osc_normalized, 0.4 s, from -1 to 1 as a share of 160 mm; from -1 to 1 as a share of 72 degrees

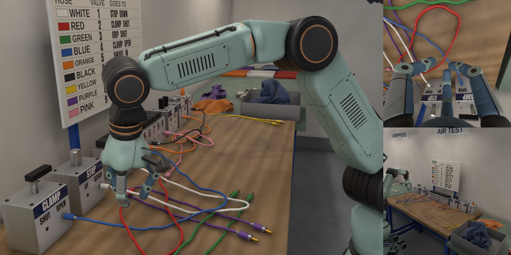R 489 233 110, 13 -14 -98, 73 68 0, 21, tips 0 -34 147, 10 6 147, -9 5 147. Base. Camera 175 803 461, 28 -91 -30, -96 -29 -1

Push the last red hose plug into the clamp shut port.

[0.173, -0.262, -0.040, -0.029, -0.012, -0.378, 0.71, 0.000, 0.000, 0.000, 0.000, 0.000, 0.000, 0.000, 0.000, 0.000, 0.000, 0.000, 0.000]
